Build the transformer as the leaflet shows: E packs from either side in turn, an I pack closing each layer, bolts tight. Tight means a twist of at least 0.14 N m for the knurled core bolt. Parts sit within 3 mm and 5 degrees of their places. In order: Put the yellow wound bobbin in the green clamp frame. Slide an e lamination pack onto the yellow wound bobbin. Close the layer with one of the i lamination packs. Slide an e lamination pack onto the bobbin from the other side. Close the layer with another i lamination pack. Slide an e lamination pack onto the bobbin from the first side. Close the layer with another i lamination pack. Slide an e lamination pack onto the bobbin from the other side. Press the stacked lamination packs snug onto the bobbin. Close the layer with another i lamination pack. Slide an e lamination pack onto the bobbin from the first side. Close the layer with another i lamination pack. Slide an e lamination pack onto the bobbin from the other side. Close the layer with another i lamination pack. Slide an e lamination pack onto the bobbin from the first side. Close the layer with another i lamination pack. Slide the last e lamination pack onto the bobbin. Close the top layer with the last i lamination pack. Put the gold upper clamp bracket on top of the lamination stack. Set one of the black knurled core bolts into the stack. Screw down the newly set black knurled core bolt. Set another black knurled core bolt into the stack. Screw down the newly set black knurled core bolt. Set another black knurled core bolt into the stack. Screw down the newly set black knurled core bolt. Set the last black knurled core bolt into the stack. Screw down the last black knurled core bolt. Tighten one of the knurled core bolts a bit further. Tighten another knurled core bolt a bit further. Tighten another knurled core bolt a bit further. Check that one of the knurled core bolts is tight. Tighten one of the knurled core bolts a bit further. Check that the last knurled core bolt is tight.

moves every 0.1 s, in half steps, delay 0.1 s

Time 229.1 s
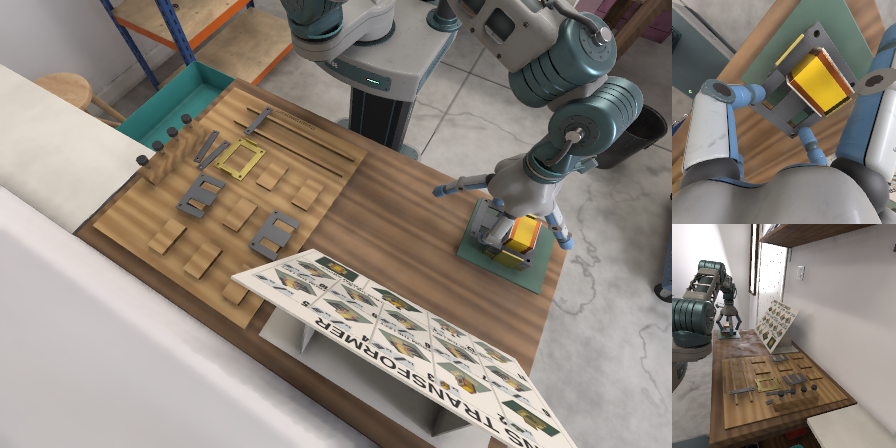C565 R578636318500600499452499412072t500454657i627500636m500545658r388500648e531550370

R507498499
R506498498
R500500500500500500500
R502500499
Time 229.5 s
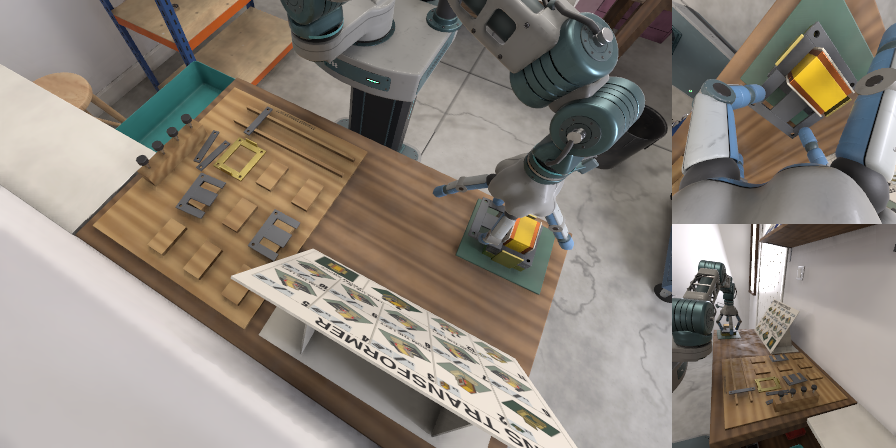C565 R578636318500600499452499412072t500454657i627500636m500545658r388500648e531550370

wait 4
R503498497
R502498499
R497498503
R494498505
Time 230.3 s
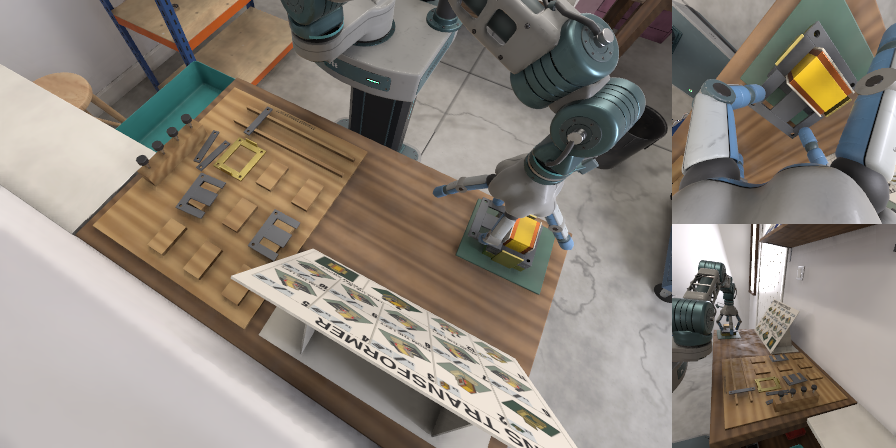C565 R578636318500600499452499412072t500454657i627500636m500545658r388500648e531550370

R492498506
R495498504
hold
hold
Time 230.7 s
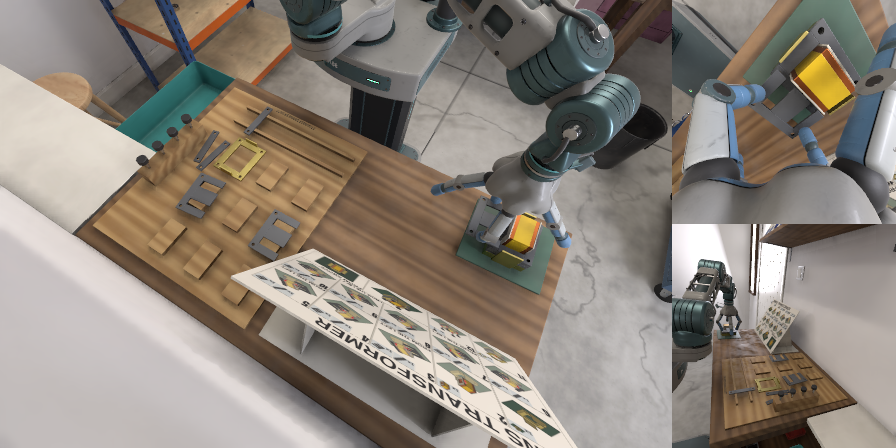C565 R577635319500600499452499412072t500454657i627500636m500545658r388500648e530549371

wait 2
R500502500
R502502499
R503500497
R504500499499500498500
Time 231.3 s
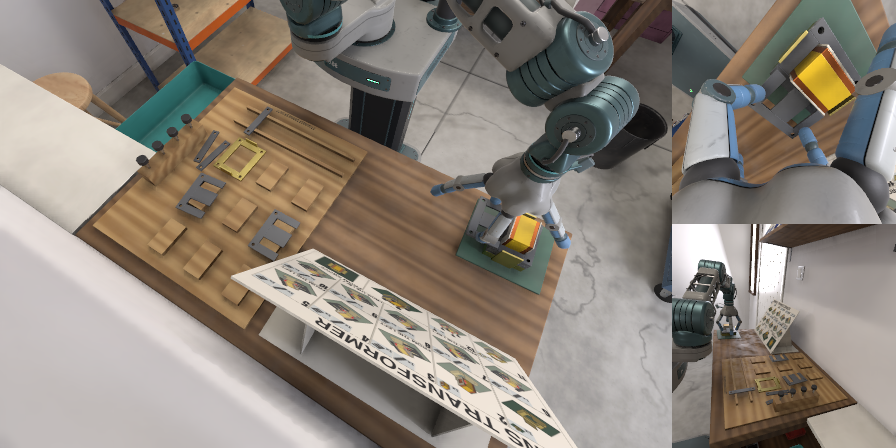C565 R577636318500600499452499412072t500454657i627500636m500545658r388500648e530549370

R503500497
R503498497
R504498499
R504500502
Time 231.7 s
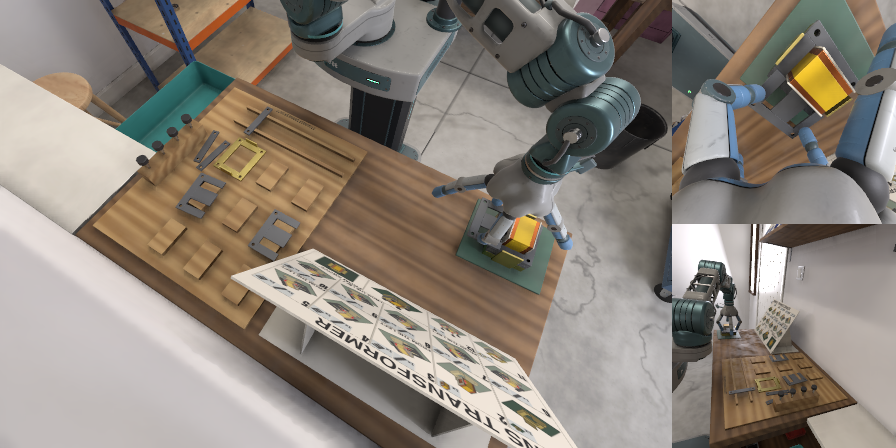C565 R578636318500600499452499412072t500454657i627500636m500545658r388500648e531550370

R504498499
R505498496
R503500497
R503500500
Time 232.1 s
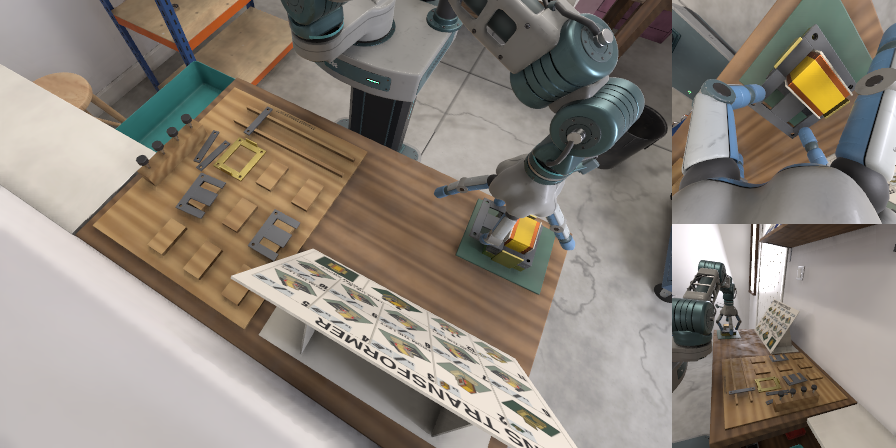C565 R578636318500600499452499412072t500454658i627500636m500545658r388500648e531550370

R506498498
R509498495
R508500494
R509500495
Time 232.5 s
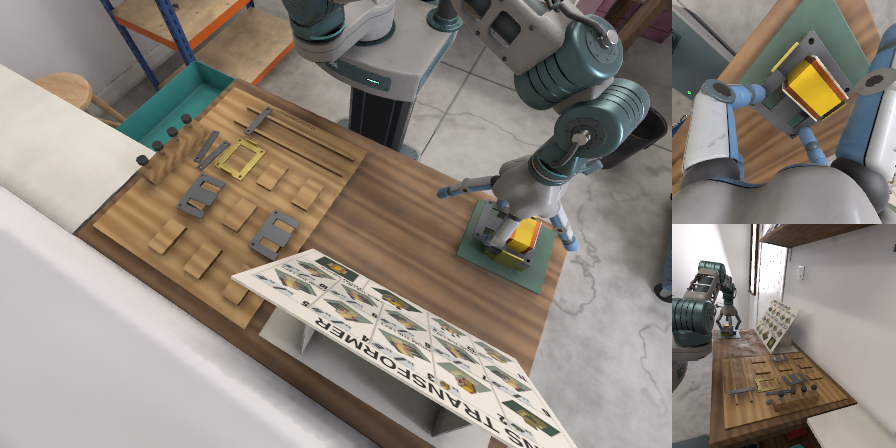C565 R580636317500600499452499412072t500454657i627500636m500545658r388500648e532550369

R509500495
R509502495
R509502495
R509502495
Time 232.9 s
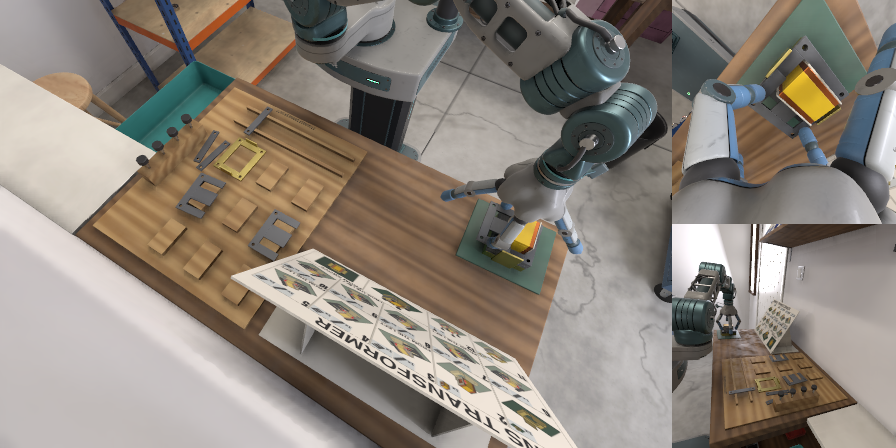C565 R582636316500600499452499412072t500454657i627500636m500545658r388500648e534551368

R509502495
R509502495
hold
hold
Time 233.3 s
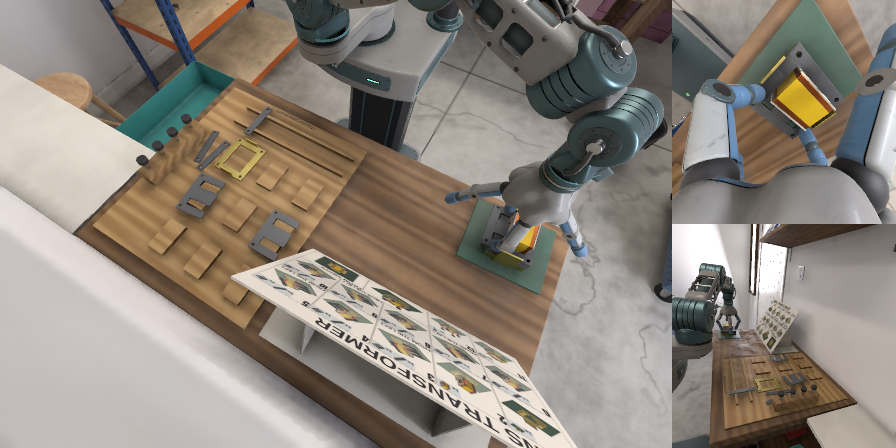C565 R584637315500600499452499412072t500454657i627500636m500545658r388500648e536552367

R500498500
hold
R500500500t500528491i501500499m500456480
Rt500512497m500480494
Rt500499500i500500501m500501500
Rt500497500m500503500
Rt500496500m500504500
